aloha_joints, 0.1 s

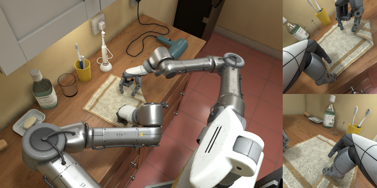R joints 18 78 -13 136 81 -50 38, 516 -259 40, -6 43 -90, 90 41 14, 21, tips 14 24 135, 17 76 136, 7 47 81, -11 44 72. L joints 103 20 -86 135 63 -97 133, 414 -126 40, 0 0 -100, -100 7 0, 21, tips 14 -25 134, 16 -77 136, 7 -47 81, -11 -43 71. Torso joints 582. Camera 155 263 877, 29 -53 -80, -83 -55 6
[1.802, 0.355, -1.493, 2.354, 1.099, -1.687, 2.320, 0.20, 0.014, -0.025, 0.134, 0.016, -0.077, 0.136, 0.007, -0.047, 0.081, -0.011, -0.043, 0.071, 0.311, 1.365, -0.232, 2.377, 1.411, -0.876, 0.661, 0.21, 0.014, 0.024, 0.135, 0.017, 0.076, 0.136, 0.007, 0.047, 0.081, -0.011, 0.044, 0.072, 0.582]

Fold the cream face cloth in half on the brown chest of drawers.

[1.802, 0.355, -1.493, 2.354, 1.099, -1.687, 2.320, 0.20, 0.014, -0.024, 0.134, 0.016, -0.077, 0.136, 0.006, -0.047, 0.081, -0.011, -0.043, 0.071, 0.281, 1.370, -0.225, 2.371, 1.414, -0.860, 0.637, 0.21, 0.014, 0.024, 0.135, 0.016, 0.077, 0.136, 0.007, 0.047, 0.081, -0.011, 0.043, 0.071, 0.582]
